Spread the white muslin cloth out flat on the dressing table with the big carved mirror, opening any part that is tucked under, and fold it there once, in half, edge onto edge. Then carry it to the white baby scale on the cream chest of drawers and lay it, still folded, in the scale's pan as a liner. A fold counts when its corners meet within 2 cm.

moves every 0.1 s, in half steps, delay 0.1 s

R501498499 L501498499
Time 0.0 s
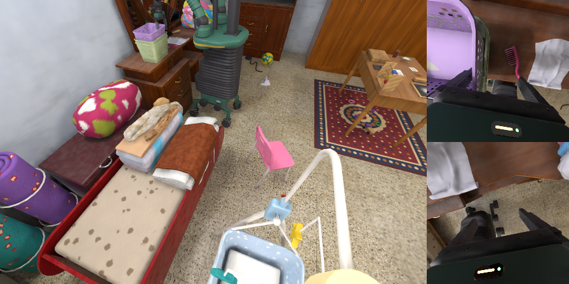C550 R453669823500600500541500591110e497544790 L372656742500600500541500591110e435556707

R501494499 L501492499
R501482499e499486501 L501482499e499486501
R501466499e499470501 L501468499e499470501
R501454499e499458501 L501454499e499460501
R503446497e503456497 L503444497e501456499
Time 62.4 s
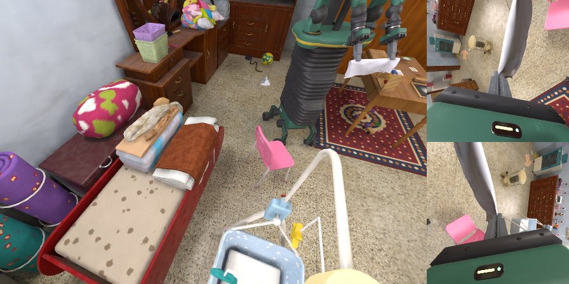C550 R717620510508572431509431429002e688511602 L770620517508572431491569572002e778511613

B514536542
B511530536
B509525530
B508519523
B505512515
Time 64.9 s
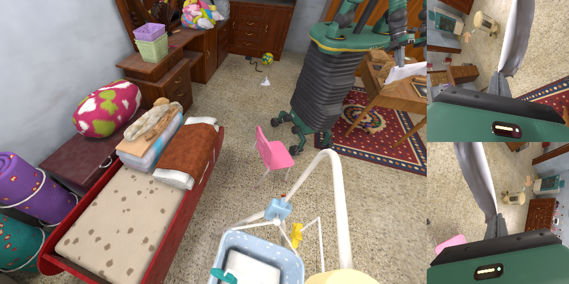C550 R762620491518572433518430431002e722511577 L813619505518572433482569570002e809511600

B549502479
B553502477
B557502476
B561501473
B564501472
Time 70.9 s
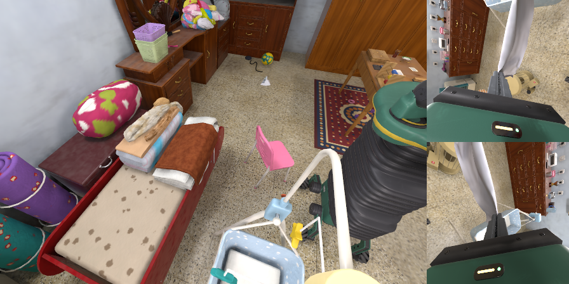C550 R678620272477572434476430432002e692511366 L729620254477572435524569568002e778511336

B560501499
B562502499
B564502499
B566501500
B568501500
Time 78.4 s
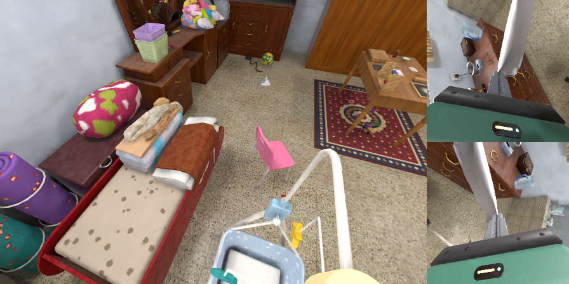C550 R518620003436572473434430473002e598511055 L539620000436572474567569527002e632511000

B565527432
B566527431
B567527431
B566526432
B564526434
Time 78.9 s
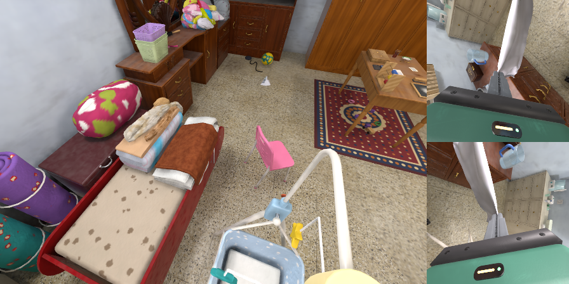C550 R487620009431572491429430491002e578511040 L494620000431572491571569509002e589511000

B562526436
B559525438
B556523441
B552522445
B548521450
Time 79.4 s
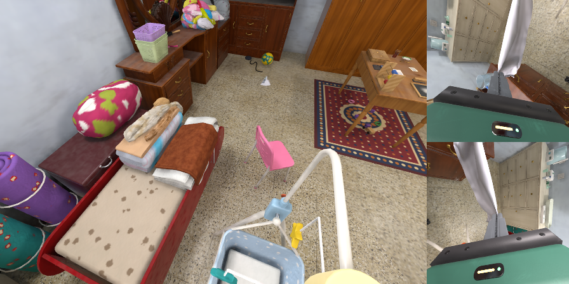C550 R460620023431572508429430508002e556511031 L454620000431572508572569492002e545511000

B544519455
B539516460
B533514465
B527512471
B521510477
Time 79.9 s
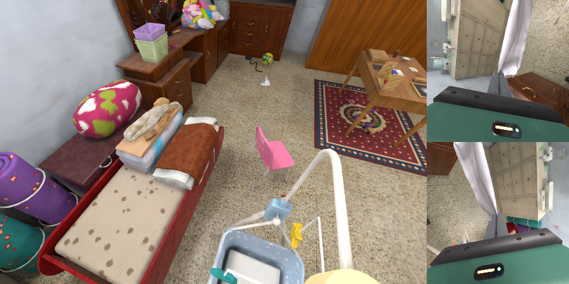C550 R444620036433572519431431520002e540511028 L429620000434572520569569480002e514511000

B515507484
B509504491
hold
hold
hold
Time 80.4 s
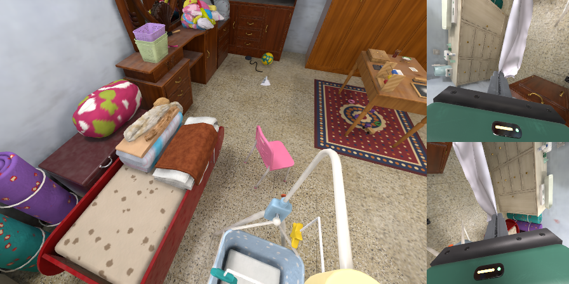C550 R439620041434572523432431524002e535511027 L422620000435572523568569476002e504511000

hold
hold
hold
hold
hold
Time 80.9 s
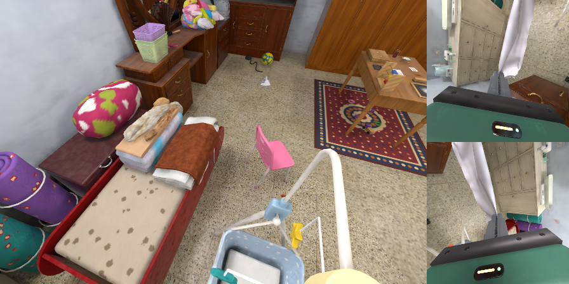C550 R440620042434572523432430524002e535511027 L422620000435572523568569476002e504511000

hold
hold
hold
hold
hold
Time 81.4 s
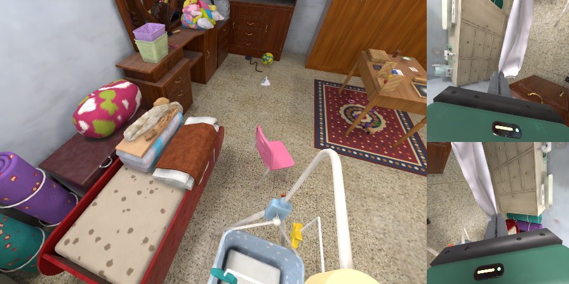C550 R440620042434572523432430524002e535511027 L422620000435572523568569476002e504511000

hold
hold
hold
hold
hold
B501500499
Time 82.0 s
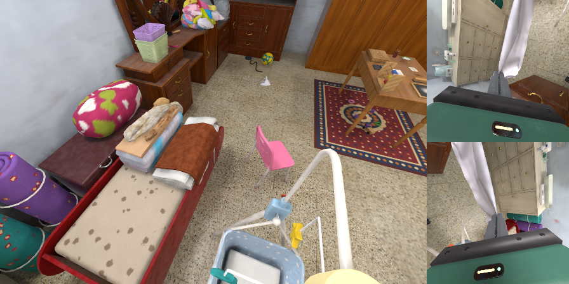C550 R440620042434572523432430524002e535511027 L422620000435572523568569476002e504511000

B504500499
B509500500
B515501500
B522501500
B528500500
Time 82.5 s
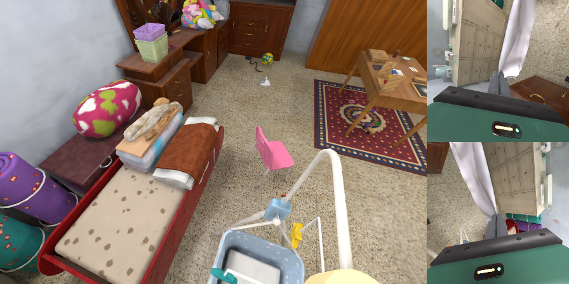C550 R436620043434572523433430524002e531511028 L418620000434572523568570476002e500511000

B534500500
B539501500
B545501500
B550501500
B554501500
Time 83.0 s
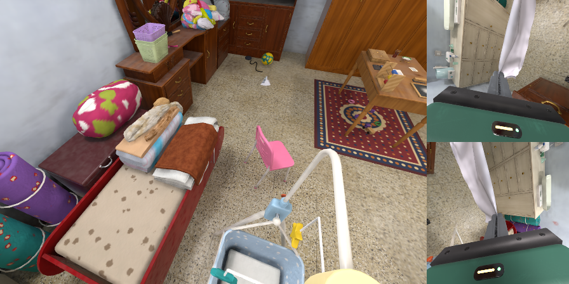C550 R415620050434572523432430524002e512511035 L398620000435572523568569476002e482511000

B558501500
B562501499
B565501499
B567501500
B569501500
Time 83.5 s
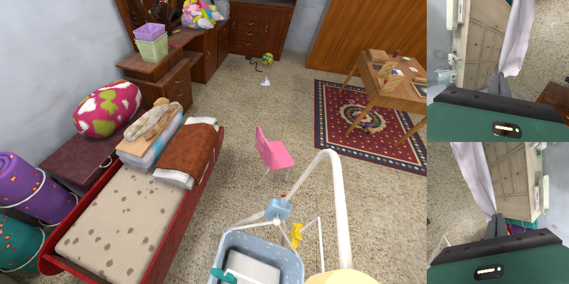C550 R383620061434572523432430524002e482511045 L366620011435572523568569476002e451511000

B571501500
B572501500
B572501499
B572501499
B571501500
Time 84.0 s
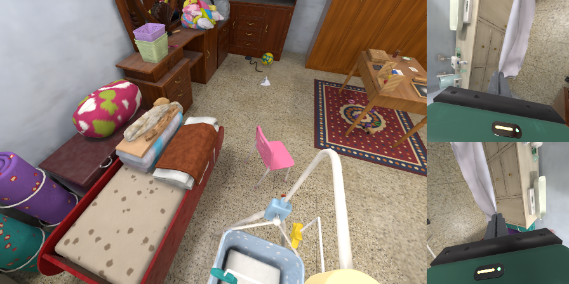C550 R346620074434572523432430524002e445511058 L328620023435572523568569476002e414511000

B570501500
B568501500
B565501500
B561501500
B558501500
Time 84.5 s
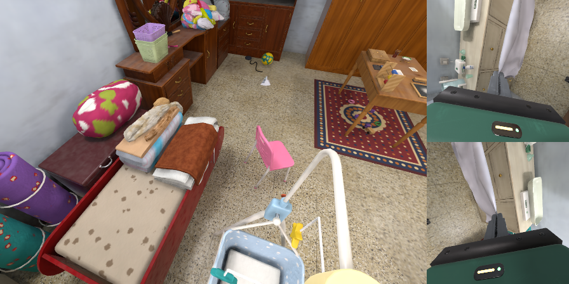C550 R310620086434572523432431524002e409511070 L293620036435572523568569476002e378511000

B554501499
B549501499
B544500500
B540500500
B534501500
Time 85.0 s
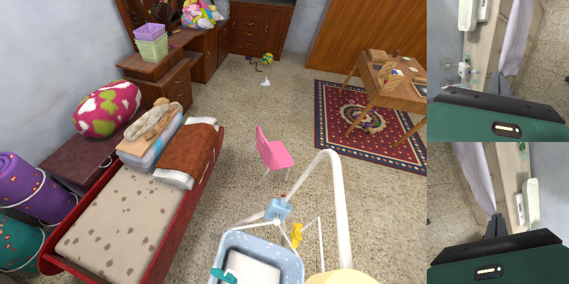C550 R284620095435572523432431524002e382511079 L266620045435572523568569476002e351511000

B528501500
B522500500
B515500500
B508500500
B504500500
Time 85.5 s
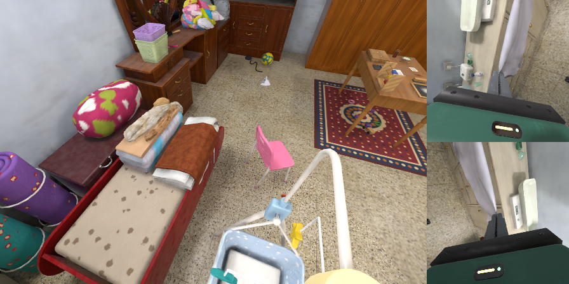C550 R272620099435572523432431524002e368511084 L254620049435572523568569476002e337511000

B507498499
B515495497
B525491494
B535488493
B543486492
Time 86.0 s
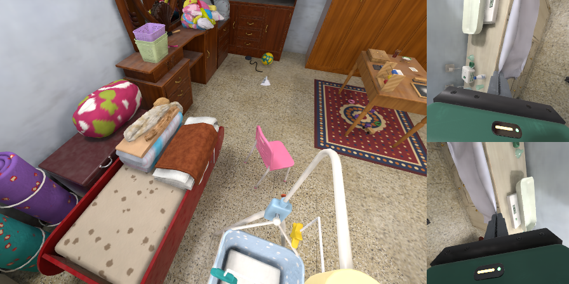C550 R267619105434571524433430525002e362511089 L249620055435572525567570475002e330511004

B550483490
B555481488
B560480488
B562480488
B563479487
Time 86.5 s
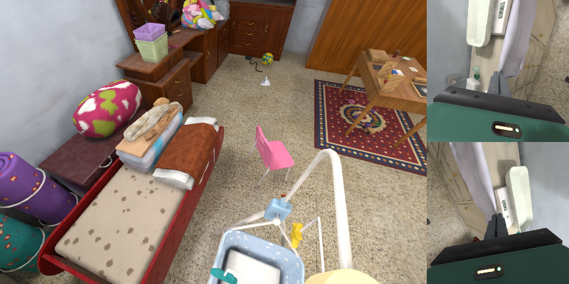C550 R245620130436572527434430528002e342511108 L225620081436572527566569472002e306511024

B563479487
B561479488
B556481489
B551483489
B545485491
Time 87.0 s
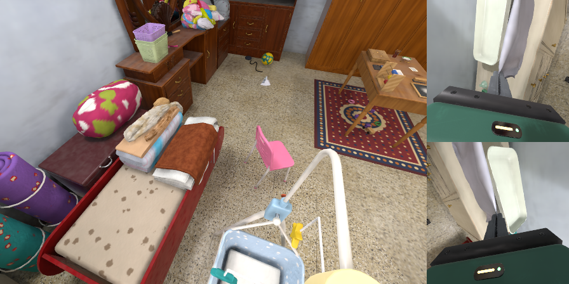C550 R222620158437572529435431531002e318511132 L200620110438572530565569469002e279511050

B537488493
B527491494
B518494496
B508497498
hold
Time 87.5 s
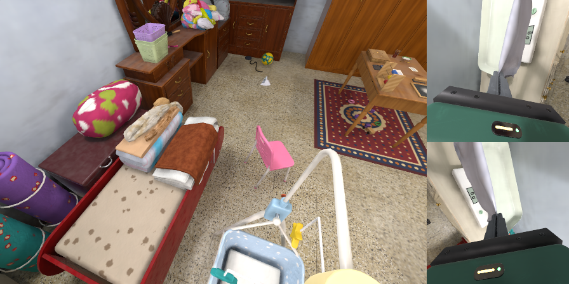C550 R212620173438572531436431533002e306511145 L188620125438572531565569467002e264511064

hold
hold
hold
hold
hold
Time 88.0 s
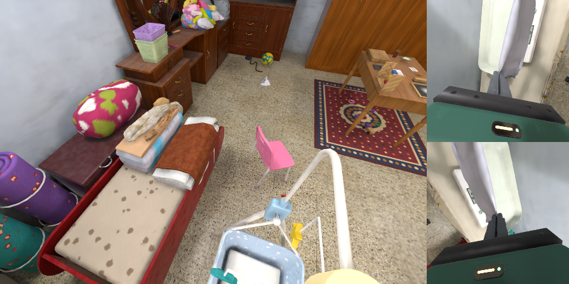C550 R213620172438572531436430532002e305511146 L189620124438572531564569468002e264511065

hold
hold
hold
hold
hold
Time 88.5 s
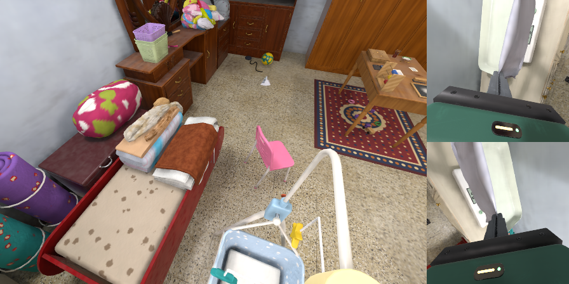C550 R213620172438572531436430532002e305511146 L189620124438572531564569468002e264511065

hold
hold
hold
hold
hold
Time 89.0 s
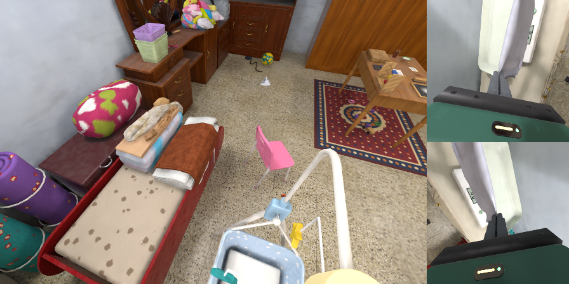C550 R213620172438572531436430532002e305511146 L189620124438572531564569468002e264511065

hold
hold
hold
hold
R495502510500498497500 L498504510500498497500
R487510524497496494500 L492510521497496494500
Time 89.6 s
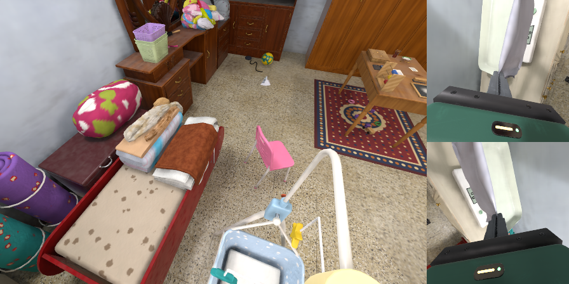C550 R213620172438572531436430532002e305511146 L189620124438572531564569468002e264511065

R472522546495494489500 L483520540495492489500
R460530565492490483500 L475528559492490483500
R454536576491488478500 L472536567492490480500
R452536578491488478500 L472538570492490480500
R453538566492490480500 L471540560492490480500
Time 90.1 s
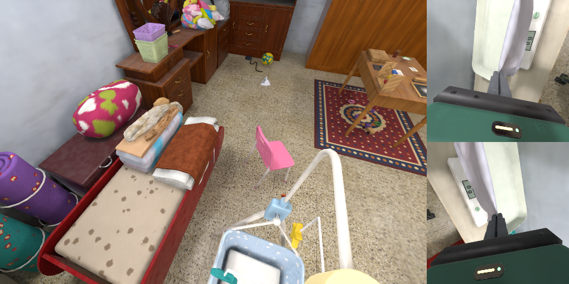C550 R204627185446581523426441531002e291515149 L184627136445580523574559469002e249516073

R454540554493492484500 L470542550494492481500
R455546537495494486500 L465548533495496483500
R457550524495498486500 L460550521495498486500
R456552517496500487500 L456552514496500487500
R456550511498500489500 L454550513498500489500
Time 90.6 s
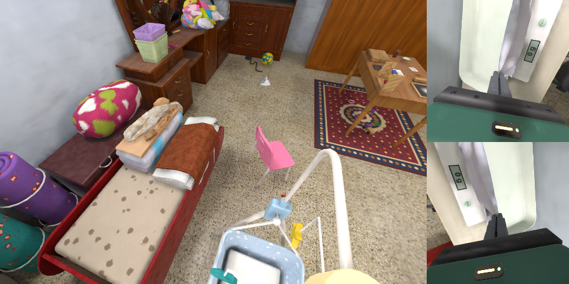C550 R192640199459590514415456529002e269528152 L175640148459590514585543470002e228530082

R456546511497500491500 L456546511497500491500
R459540511497500494500 L457540513499500493500
R460536513499500496500 L460536513
R460534513499500496500 L460534513500500497500
R461534514 L460532513500500497500
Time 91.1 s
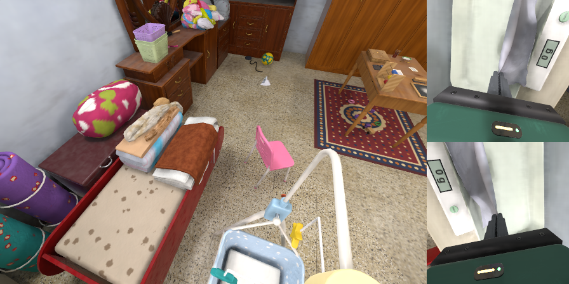C550 R180652202467594511411465530002e254544154 L163652152467594511589535469002e216545086

R460532516499500499500 L460532513500500497500
R461532514499500499500 L460532513499500499500
R463530513499500496500 L461530512499500499500
R467526512 L467526512500500497500
R471520510500500497500 L471520510500500497500
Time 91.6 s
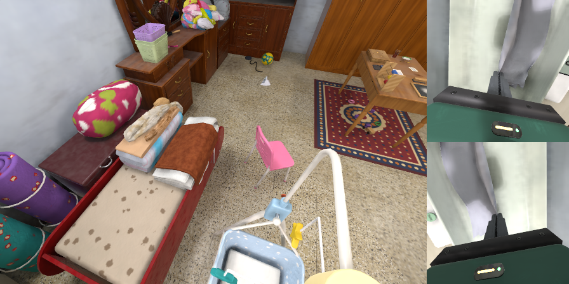C550 R169662206471595510410469531002e246561158 L152662156471595510590531469002e209560090

R474514508499500499500 L474514508499500499500
R480510505499500499500 L480510505499500499500
R487506504499500499500 L487506504500500497500
R494504503499500499515 L491504503499500499514
R496500501500500500508 L494500500500500500507
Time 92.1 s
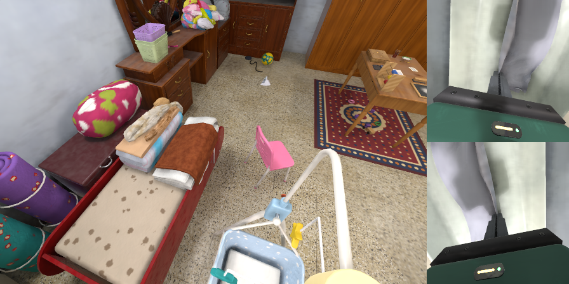C550 R163667208474596509409472531002e244574163 L145667158474596509591528469002e207571093

R494496503501500501507 L496496501501500501508
R494498503 L494496503
R493496501501500501518 L494494503500500503516
R496496501 L493496501
R496498501500500503500 L494498500
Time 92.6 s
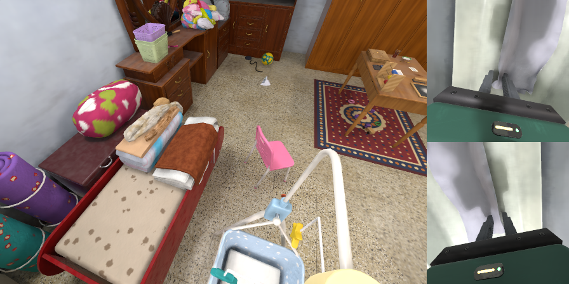C550 R160666209473596509409472531028e244578165 L143666159473596509591529469028e207573095

hold
L500498500
hold
hold
R501488499501500501500 L501488499503500503500
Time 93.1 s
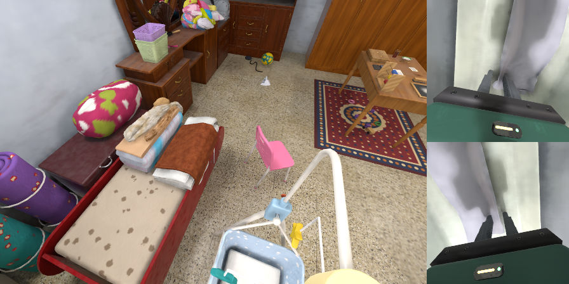C550 R160666209472596509409471531028e244579165 L142666159473596509590529469028e207574095

R504476499501500504504 L504476499501500504504
R511454495503500506500 L511454495503500506500e501460483
R523436489503500506513e512422478 L523436492503500506513e505444473
R540420484503500506500 L537420484503500506500
R553412480501500504515 L552414482501500504515
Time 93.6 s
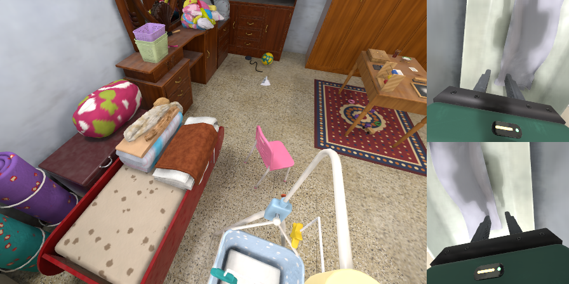C550 R161659209469595511411467531045e245567161 L144658159469595511589533469045e208565091

R564412478 L564412478
R569416477500500500514 L570416475500500500514
R577426474 L577424474
R584434473500500500512 L583434472499500501512
R586442472501500501500 L586442472
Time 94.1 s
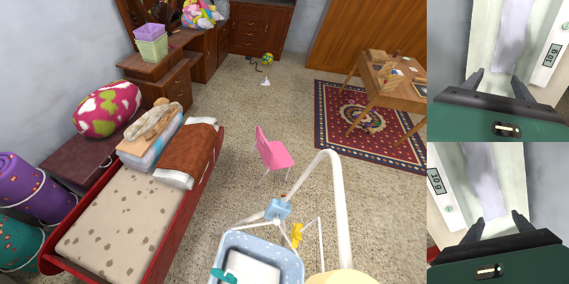C550 R177638203466593511412464530073e257540152 L160637153466593512588536469073e217540082

R582448473501500501505e568434482 L582448473499500501505
R563462479 L563462479500500500500
R541476486 L543476487500500500500
R519488496 L520488495
hold
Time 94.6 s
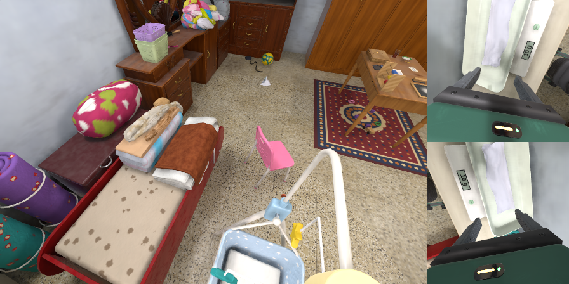C550 R195626197464592512412462530091e273524147 L178626147464592513587538469090e230526076

hold
R501498499
hold
hold
hold
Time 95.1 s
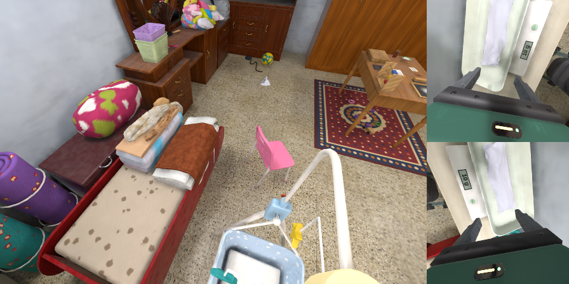C550 R195626197465593512412463530091e273524146 L178626147465593512588537469090e231525076

R503494497 L501496499
hold
hold
L503496497
R503498500
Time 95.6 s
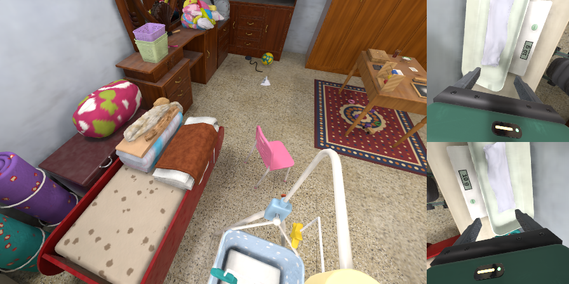C550 R195626197465593512412463530091e274524146 L178626147465593512588537469090e231525075

hold
L497504500500500497497e484512498
L493512501499500493500e472522502
L483528502496500487497e454538510
L473548506492500480500e436562519
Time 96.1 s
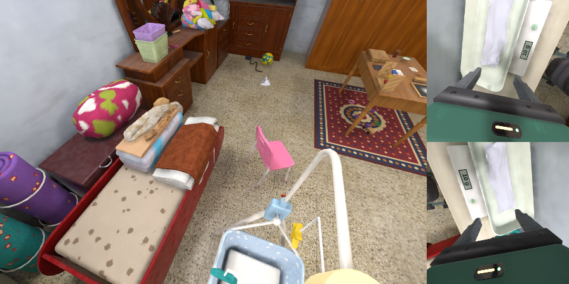C550 R196626197465593512412463530091e274524146 L177627147467594512588535469087e228527075

L464562509491500473497
L463568510491500473500
L469570507491500476497
L479568506494500481500
L486562505496500484497
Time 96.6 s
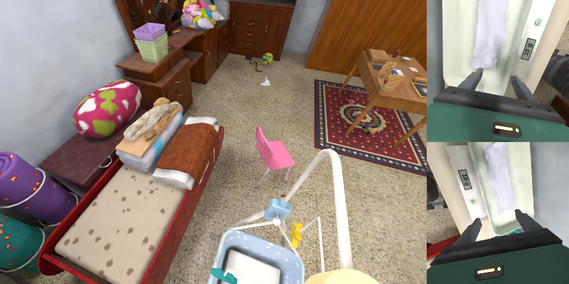C550 R195626197465593512412463530091e274524146 L169643149489599503594512467078e212548082

L487556504498500489500
L490546501497500491497
L493532501499500496500
L497516500499500499497
hold
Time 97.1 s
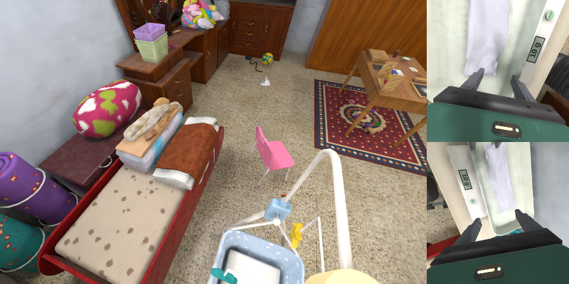C550 R195626197465593512412463530091e274524146 L165658150500600500594500467072e207563089

L504498499500500500497
hold
L501496499501498501497
hold
L501496499500500500497
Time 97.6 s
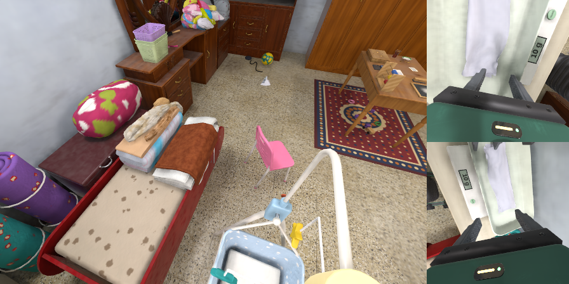C550 R196626197465593512412463530091e274524146 L165658150500600500595500467063e207564089

hold
L503498500500500500497
hold
L503498500500500500497
hold
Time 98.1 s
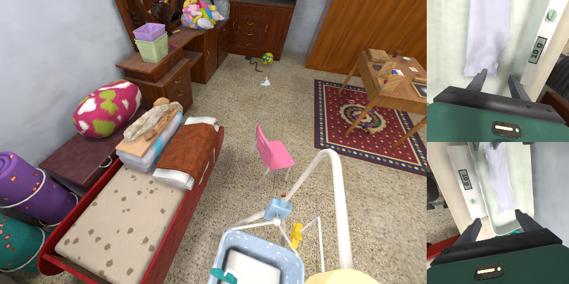C550 R196626197465593512412463530091e274524146 L165658150500600500595500468057e207564089

L503496497500500500497
hold
L501496499500500500497
hold
L503498500500500500497
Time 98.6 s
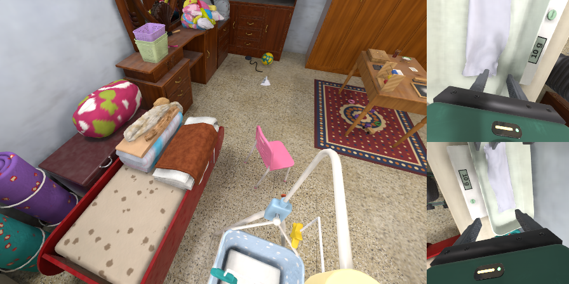C550 R196626197465593512412463530091e274524146 L165658150500600500595500468048e207564089

hold
L503496497500500500497
hold
L501496499501500501497
L501498499
